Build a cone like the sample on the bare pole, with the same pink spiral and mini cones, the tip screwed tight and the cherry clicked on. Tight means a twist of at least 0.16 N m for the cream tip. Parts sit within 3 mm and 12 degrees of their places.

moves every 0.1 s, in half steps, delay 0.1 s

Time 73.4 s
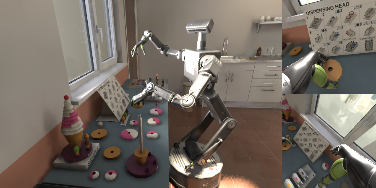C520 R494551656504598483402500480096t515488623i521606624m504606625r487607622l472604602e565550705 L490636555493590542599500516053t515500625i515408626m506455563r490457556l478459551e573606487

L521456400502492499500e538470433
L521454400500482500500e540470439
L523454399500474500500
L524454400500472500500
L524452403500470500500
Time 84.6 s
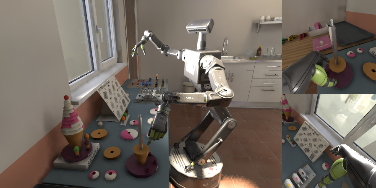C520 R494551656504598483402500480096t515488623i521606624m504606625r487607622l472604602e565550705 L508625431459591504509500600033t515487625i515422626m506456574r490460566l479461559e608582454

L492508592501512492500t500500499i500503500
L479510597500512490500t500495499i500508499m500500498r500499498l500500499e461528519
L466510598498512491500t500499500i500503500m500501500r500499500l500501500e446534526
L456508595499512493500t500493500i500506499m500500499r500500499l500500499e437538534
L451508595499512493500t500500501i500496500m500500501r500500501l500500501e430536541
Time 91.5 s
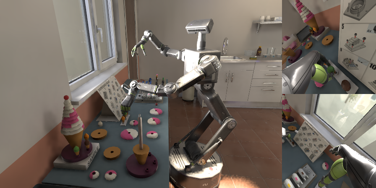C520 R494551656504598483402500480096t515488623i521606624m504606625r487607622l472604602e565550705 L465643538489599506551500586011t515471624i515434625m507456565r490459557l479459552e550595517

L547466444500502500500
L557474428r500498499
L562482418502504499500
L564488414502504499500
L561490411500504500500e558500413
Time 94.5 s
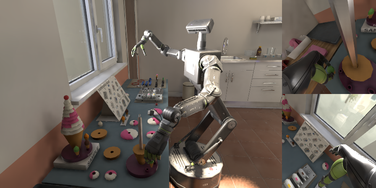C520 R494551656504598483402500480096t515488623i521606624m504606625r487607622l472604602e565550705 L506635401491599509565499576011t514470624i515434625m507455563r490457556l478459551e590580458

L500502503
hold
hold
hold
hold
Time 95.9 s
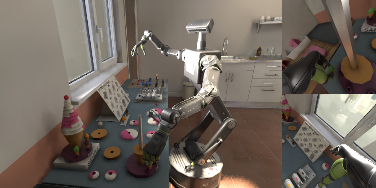C520 R494551656504598483402500480096t515488623i521606624m504606625r487607622l472604602e565550705 L506636401491599508565500576011t514470624i515434625m507455563r490457556l478459551e588580459

hold
L501498504
L499500508498500504500
L496502514494500505500
L493502516492500506500
L493504516494500508500
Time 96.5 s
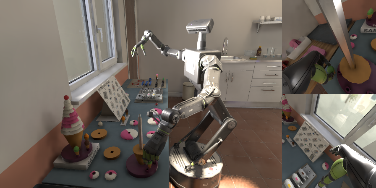C520 R494551656504598483402500480096t515488623i521606624m504606625r487607622l472604602e565550705 L504637403488599505565504576011t514470624i515434625m507455563r490457556l478459551e592582458

L496504514495500507500
L498506510
L499508506498500501500e499500498
L500510503
L503508500
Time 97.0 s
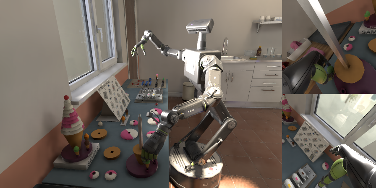C520 R494551656504598483402500480096t515488623i521606624m504606625r487607622l472604602e565550705 L503640405485599501565509575011t514470624i515434625m507455563r490457556l478459551e593583458

L503510503
L501510502
L501508502
L501506502
hold
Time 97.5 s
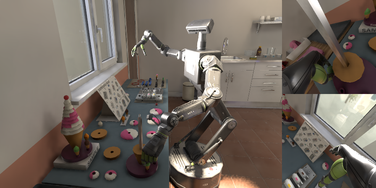C520 R494551656504598483402500480096t515488623i521606624m504606625r487607622l472604602e565550705 L503643405484599502565509575011t514470624i515434625m507455563r490457556l478459551e593584459

hold
hold
L504498502t501495499i501506499
L503500500t501500500i500501500
L501500502t500502500i500498500
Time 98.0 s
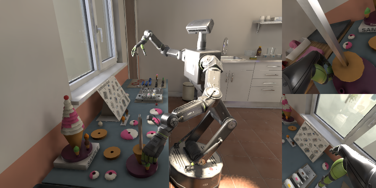C520 R494551656504598483402500480096t515488623i521606624m504606625r487607622l472604602e565550705 L503643405485599502565509575012t515471624i515433625m507455563r490457556l478459551e593584459

Lt500504500i500496500
Lt500507500i500494500m500501503r500501502l500501501
Li500496500m500501506r500504504l501502505
L501496502t500505500i500497500m500500506r500501504l501501504
L501488502m499500506r500502504l501502504
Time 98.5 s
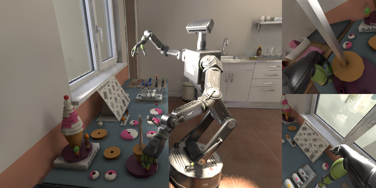C520 R494551656504598483402500480096t515488623i521606624m504606625r487607622l472604602e565550705 L503644405485599502565509575021t515477624i515427625m507456566r490458558l478460552e592585459

L504476502m499500505r500500506l501501504
L509458505m500500504
L516442510l500499503
L529432523r500500502l500500501
L539430535502498499500m500500501l500500501
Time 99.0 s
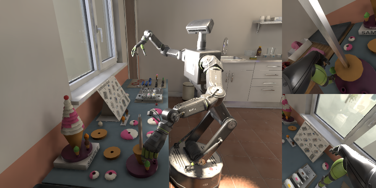C520 R494551656504598483402500480096t515488623i521606624m504606625r487607622l472604602e565550705 L505634407484599501565509575024t515480624i515426625m506456574r490459565l479461559e601580455

L542434551
L539446564502498499500
L530460574502496499500
L517474581
L503486588503498497500
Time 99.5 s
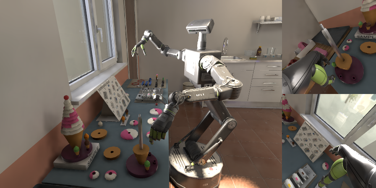C520 R494551656504598483402500480096t515488623i521606624m504606625r487607622l472604602e565550705 L514621421485599501563508577024t515480624i515426625m506456574r490460566l479461559e613570450

L488496595503498497500
L471504601503496497500e465538511
L461510601e447548517
L457512600502498499500
L455516599502496499500
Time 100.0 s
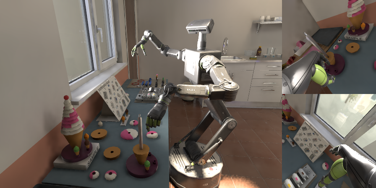C520 R494551656504598483402500480096t515488623i521606624m504606625r487607622l472604602e564550705 L508621449486599503561506579024t515480624i515426625m506456574r490460566l479461559e604578453

L453516598502496499500
L452516596502496499500
L451516595502496499500
L452514596
L455512596502498499500e428524557
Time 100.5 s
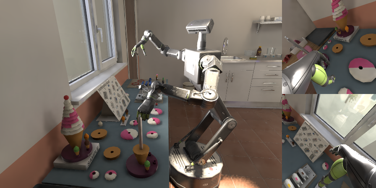C520 R494551656504598483402500480096t515488623i521606624m504606625r487607622l472604602e565550705 L496625473488599504558504581024t515480624i515426625m506456574r490460566l479461559e588590463

L456512598502496499500e429518561
L456510598503496500500e431518567
L460508600503496500500e435516572
L464504602502496499500e439510573
L467502602e441504577
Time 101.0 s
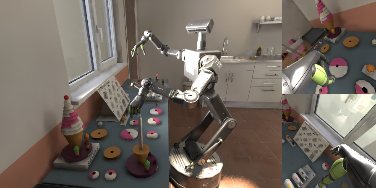C520 R494551656504598483402500480096t515488623i521606624m504606625r487607622l472604602e565550705 L483629501488599505555502583024t515480624i515426625m506456574r490460566l479461559e569595481

L470500602502498499500e447502580
L474496604502496499500e452496583
L477494604503496500500e456492585
L481494603503496500500e460488587
L484494601e466486585
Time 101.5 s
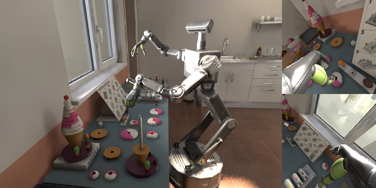C520 R494551656504598483402500480096t515488623i521606624m504606625r487607622l472604602e565550705 L475629530489599506553500585024t515480624i515426625m506456574r490460566l479461559e554595503

L485492595e470482584
L489496579e479484572
L493498560
L498502535
L500504516
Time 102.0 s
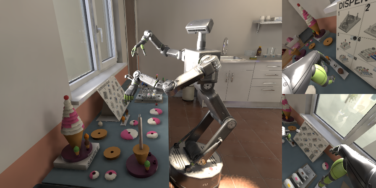C520 R494551657504598483402500480096t515488623i521606624m504606625r487607622l472604602e565550705 L470628555490599506552500586024t515480624i515426625m506456574r490460566l479461559e548591525

L499504506
hold
hold
L503498500
hold
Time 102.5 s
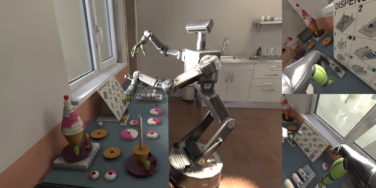C520 R494551656504598483402500480096t515488623i521606624m504606625r487607622l472604602e565550705 L470629557489599507552500586024t515480624i515426625m506456574r490460566l479461559e548591526

hold
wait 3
L503498495
hold
hold
hold
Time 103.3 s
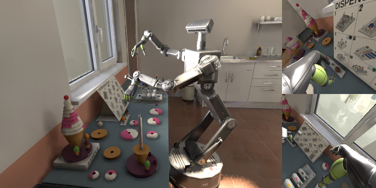C520 R494551656504598483402500480096t515488623i521606624m504606625r487607622l472604602e565550705 L470629556489599507552500586024t515480624i515426625m506456574r490460566l479461559e548591525

L499502496
L496508493
L492518491
L488530489e492492506
L487536490e493488504
L490536490500498500500e497490505
